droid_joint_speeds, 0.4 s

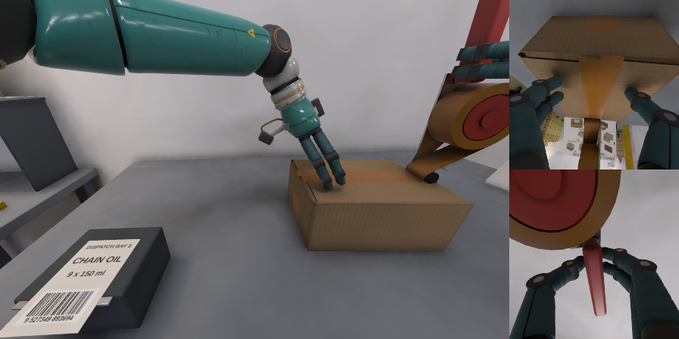R joints 42 97 -56 131 -31 -51 27, 523 -349 1102, 100 6 2, -6 100 -8, 16, tips 0 -18 144, 12 14 147, -12 16 146. L joints 86 14 -64 53 -84 68 49, 526 -140 914, -6 -50 -86, 100 -2 -6, 86, tips 0 52 145, 12 -51 146, -12 -51 146. Torso joints 483. Base. Head 0 26. Camera 198 0 1071, 90 0 -44, 0 -100 0

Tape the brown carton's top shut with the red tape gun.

[0.01, 0.00, 0.00, 0.01, 0.04, 0.00, -0.03, 0.99, 0.000, 0.000, 0.000, 0.000, 0.000, 0.000, 0.000, 0.000, 0.000, 0.00, 0.00, 0.00, 0.00, 0.00, 0.00, 0.00, 0.28, 0.000, 0.000, 0.000, 0.000, 0.000, 0.000, 0.000, 0.000, 0.000, 0.000, 0.000, 0.000, 0.000, 0.00, 0.00]
